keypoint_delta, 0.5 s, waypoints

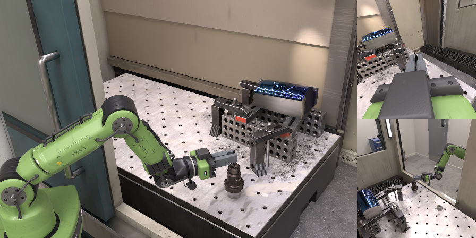R 126 682 978, 95 0 31, 31 0 -95, 9. Camera 838, -3 48 88, 100 6 0

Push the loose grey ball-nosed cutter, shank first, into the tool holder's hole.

R500518500503500493498500509
